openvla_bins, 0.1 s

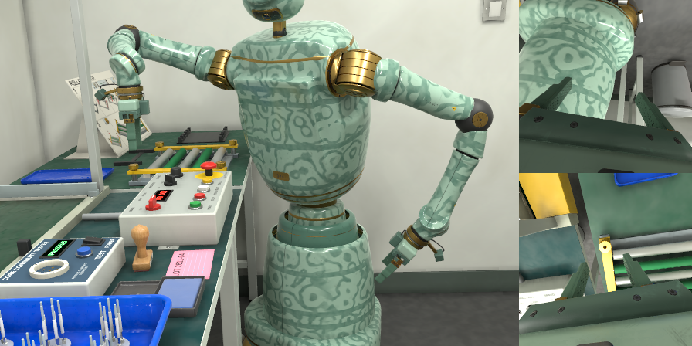R -335 -81 1501, 4 97 25, -3 -25 97, 59. L 354 274 1581, -55 71 43, -36 26 -89, 110. Base. Camera 1165, -4 -97 -25

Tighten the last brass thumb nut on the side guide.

133 118 125 128 128 128 138 128 128 128 128 128 128 255 128 128 128
